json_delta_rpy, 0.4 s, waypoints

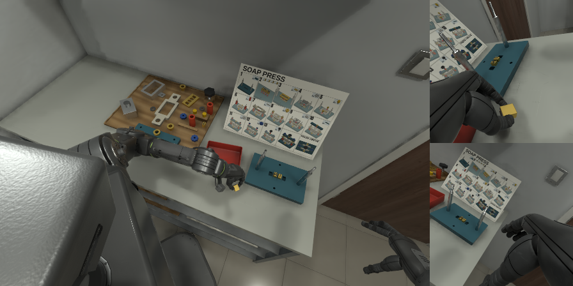R 542 -188 250, -10 26 -96, 72 68 12, 81, tips 13 -10 103, 18 89 104, 3 90 105, -11 90 102, -24 88 86. L 409 131 56, 0 -29 -96, -100 1 0, 6, tips 13 -25 104, 13 -50 105, 6 -37 53, -8 -35 47, -18 -35 43. Base. Camera 187 -57 753, 29 47 -83, 88 -47 4

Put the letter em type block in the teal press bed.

{"right": {"position": {"x": 0.3, "y": -0.2, "z": -0.2}, "thumb": {"thumb_x": -0.1, "thumb_y": 0.1, "thumb_z": 0.0}}, "left": {"position": {"x": 45.9, "y": -24.2, "z": 1.9}, "rotation": {"roll": 26.0, "pitch": -1.1, "yaw": -12.1}, "grip": 0.00, "thumb": {"thumb_x": 1.1, "thumb_y": -12.3, "thumb_z": -3.3}, "index": {"index_x": 2.6, "index_y": 12.7, "index_z": -4.0}, "middle": {"middle_x": 0.0, "middle_y": 0.0, "middle_z": -0.1}, "ring": {"ring_x": -0.1, "ring_y": -0.1, "ring_z": -0.2}, "little": {"little_x": 0.3, "little_y": 0.0, "little_z": 0.0}}, "base": {"forward": 0.1, "left": -0.1, "turn_left": 0.0}}
